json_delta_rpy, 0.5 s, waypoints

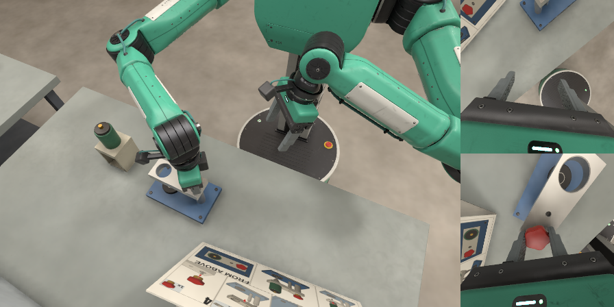R 653 -99 136, 0 0 -100, -76 -64 0, 39. L 488 55 242, 20 -23 -95, -76 -65 0, 80. Base. Camera 867 151 776, -44 -27 -85, -45 89 -5

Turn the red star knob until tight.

{"right": {"position": {"x": 1.9, "y": -1.5, "z": -0.1}, "rotation": {"roll": -0.5, "pitch": -0.1, "yaw": -51.3}, "grip": 0.32}, "left": {"position": {"x": 0.2, "y": -0.2, "z": -0.1}, "rotation": {"roll": 0.1, "pitch": 0.0, "yaw": 0.0}}, "base": {"forward": 0.0, "left": -0.1, "turn_left": 0.0}}
